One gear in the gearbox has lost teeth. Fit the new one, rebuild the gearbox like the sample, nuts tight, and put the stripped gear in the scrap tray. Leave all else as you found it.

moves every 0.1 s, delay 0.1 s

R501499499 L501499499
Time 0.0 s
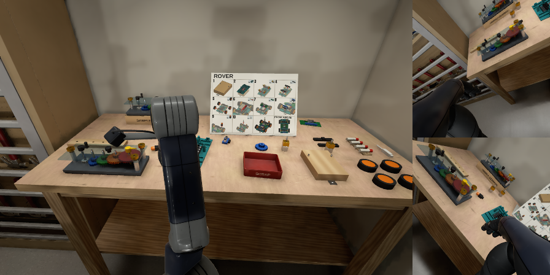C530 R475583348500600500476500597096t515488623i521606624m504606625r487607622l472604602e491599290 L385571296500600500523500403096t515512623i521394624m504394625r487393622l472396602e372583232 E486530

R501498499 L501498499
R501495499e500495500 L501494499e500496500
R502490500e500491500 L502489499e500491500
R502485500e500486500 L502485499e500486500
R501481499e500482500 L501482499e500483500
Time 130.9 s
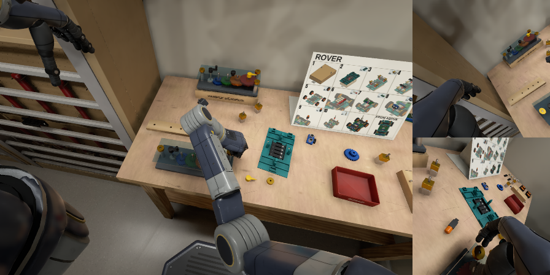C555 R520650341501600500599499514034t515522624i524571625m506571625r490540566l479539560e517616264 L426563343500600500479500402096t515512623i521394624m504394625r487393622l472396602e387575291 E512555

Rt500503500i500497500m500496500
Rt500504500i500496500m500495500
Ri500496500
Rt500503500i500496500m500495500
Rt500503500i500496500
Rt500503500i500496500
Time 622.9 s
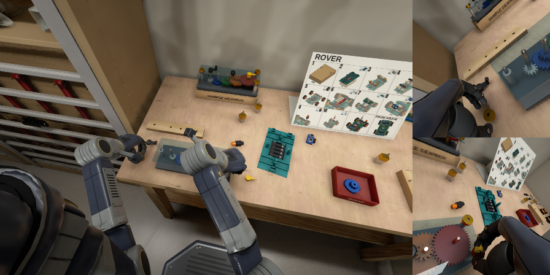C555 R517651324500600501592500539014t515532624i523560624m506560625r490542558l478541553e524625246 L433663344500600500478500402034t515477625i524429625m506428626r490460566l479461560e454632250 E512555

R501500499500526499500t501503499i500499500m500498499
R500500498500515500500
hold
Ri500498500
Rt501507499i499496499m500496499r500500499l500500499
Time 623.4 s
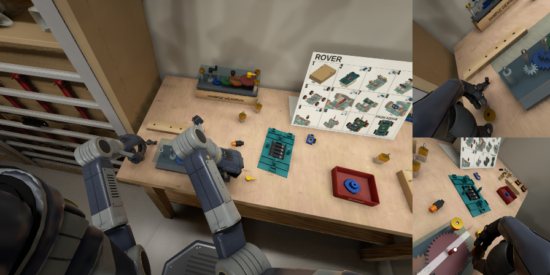C555 R516651324500600500599500514013t515532623i524561625m506560625r490541560l478540555e518622250 L433663344500600500478500402034t515477625i524429625m506428626r490460566l479461560e454632250 E512555

Rt501509498i499494498m500495498r500501497l500501498
Rt501507499i499496499m500497499r500500498
R501500500500500500500t500501500i500499500m500500499r500500501l500500501
Rt500498500i500502500m500502500l500499502
R501500499t500496500i500506500m500505500r500500502
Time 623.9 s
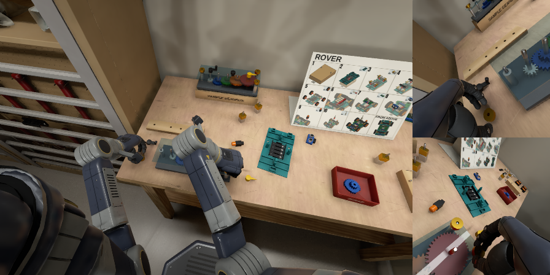C555 R516651324500600500599500514013t515533624i524560625m506560624r490542560l478540554e518622250 L433663344500600500478500402034t515477625i524429625m506428626r490460566l479461560e454632250 E512555

Rt500494500i500507500m500507500r500500502
Rt500492500i500509500m500509500r500499503l501499502
Rr500499504l501499503
Rl501499503
R501500499500499500500t500497501r500500502l501500502
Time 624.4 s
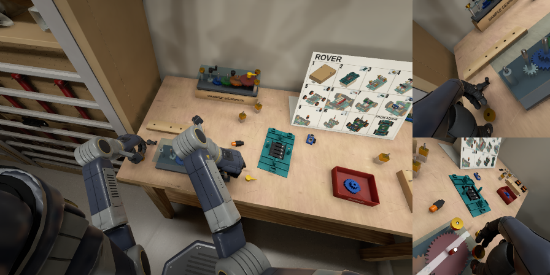C555 R516651324500600500599500514031t515524624i524571625m506571625r490541564l478539558e518622250 L433663344500600500478500402034t515477625i524429625m506428626r490460566l478461560e454632250 E512555

R501500499500490500500m500501501r500500502l501500502
R501500499500479500500e512510487
R501500499500466500500l500500501
R501500499500455500500
R501501498500450500500
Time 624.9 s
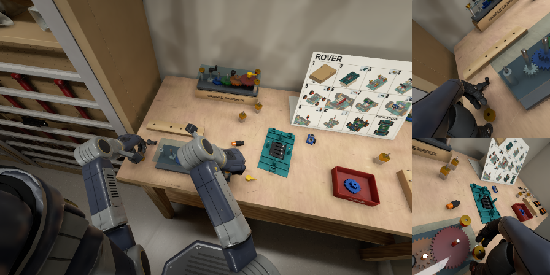C555 R517650324500600500580500560034t515522625i524571625m506572626r490540566l478539560e529628243 L434663344500600500478500402034t515477625i524429625m506428626r490460566l478461560e454632250 E512555

R501501498500449500500
R500500498500448500500
R498500499500448500500
R499500499500450500500m501500500
R500500499500452501500
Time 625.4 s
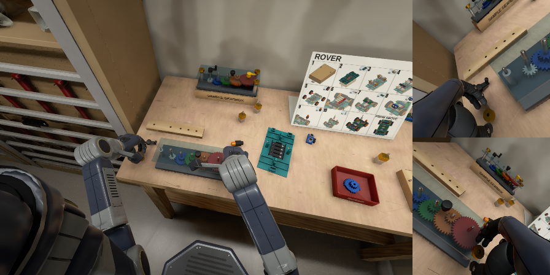C555 R516650324501600499495501600034t515522625i524571625m506571625r490540566l478539560e547632234 L433663344500600500478500402034t515477625i524429625m506428626r490460566l478461560e454632250 E512555

R500500499500453501500
R500500499500453501500
R501500499500452501500
R501500499500450500500
R500500499501449500500
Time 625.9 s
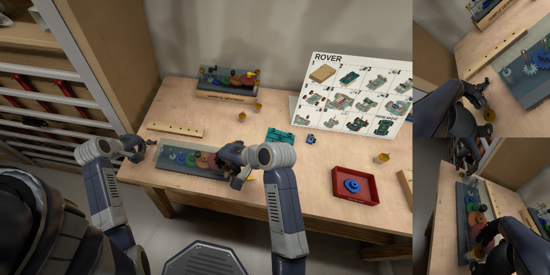C555 R516650324501600500417501556034t515522625i524571625m506571625r490540566l478539560e541631243 L433663344500600500478500402034t515477625i524429625m506428626r490460566l478461560e454632250 E512555

R500500499500449501500
R501500500500456500500
R501500500500467500500
R501500499500480500500
R500500499500492500500
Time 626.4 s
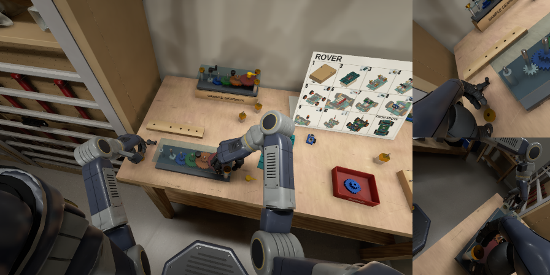C555 R516650323500600500401500487034t515522625i524571625m506571625r490540566l478539560e537626260 L433663343500600500478500402034t515477625i524429625m506428626r490460566l478461560e454632250 E512555

R500500498
hold
R501500499
hold
Rt500506500i500496501m500495500
Ri500490501m500489500
Rt500506500i500493500m500493500
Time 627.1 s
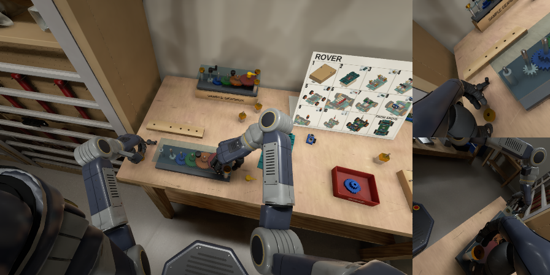C555 R516650323500600500401500486029t515525625i524569626m506569625r490540566l478539560e537625261 L433663344500600500478500402034t515477625i524429625m506428626r490460566l478461560e454632250 E512555

Rt500505500i500493500m500495500
Rt500505500m500497500
Rt501509497i499494498m500495498r500500499l501500499
Rt502524491i497487495m499488495r500500497l501500498
Rt504532486i497482493m499484492l501500497
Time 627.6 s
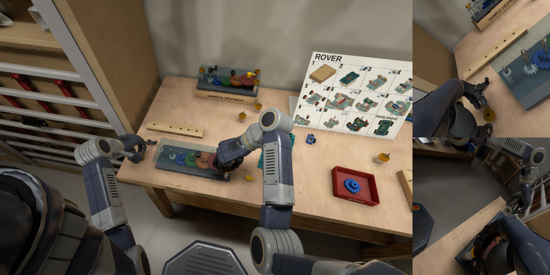C555 R516650324500600500401500486013t515532624i524560625m506560625r490540566l479539559e537625261 L433663344500600500478500402034t515477625i524429625m506428626r490460566l479461560e454632250 E512555

Rm499487494r500500497
Rt504531486i497484494m500486494r500500497l501500497
R499500499500501500500t503527488i496489495m500490495r500500497
R499499499500505500500t502519493i497491497m500492497r500500497l500500498
R499499498500510500500t501515495i498495498m499496498r500500497l500500498
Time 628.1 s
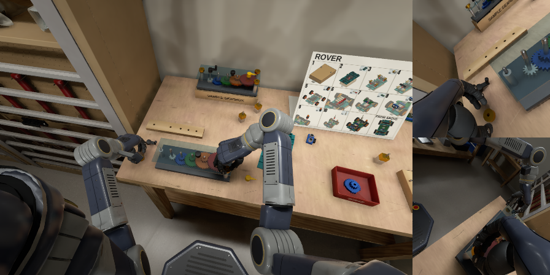C555 R516650324500600500401500488008t515535623i524558625m506557624r490540561l480539555e537626260 L433663344500600500478500402034t515477625i524429625m506428626r490460566l479461560e454632250 E512555

R499500498501516500500t501511497i499493499m500496499l500500498
R499500499500520500500t501508498i498495499m500497499r500501497l500501498
R500500499500517500500t501507498i499496499
R500500499500512500500t501506499m500498500r500502499
R500500499500507500500t501505499i499497499r500501501l499501500
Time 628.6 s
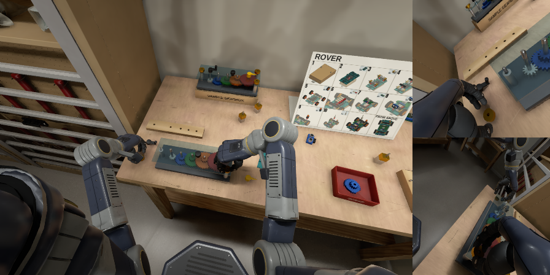C555 R516650324500600500401500517010t515533624i524558625m506558625r490541557l479540552e538628253 L433663344500600500478500402034t515477625i524429625m506428626r490460566l479461560e454632250 E512555

Rt501504499i499498500r500500503l500501501
Rt501504499i499499500m500499500r500499503l500500502
Rr500499503l500500503
Rt500504499i499500499m500502499r500499503l500499503
Ri500498499m500499499
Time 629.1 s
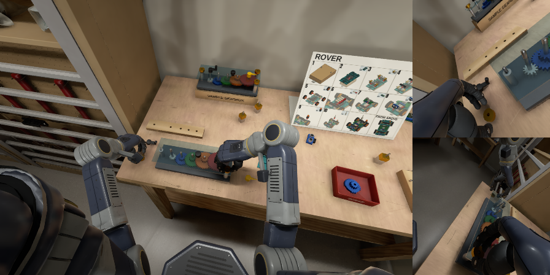C555 R516650324500600500402500521012t515532624i524558626m506558626r490541561l479540555e539629252 L433663344500600500478500402034t515477625i524429625m506428626r490460566l479461560e454632250 E512555

R501501499t500503500r500500502
Rl500500501
Ri499500500m501501500
Ri499498500m501498500r500500501
hold
Ri499499499m500500499l500500501
R500501499500503499500i499497499m500498499
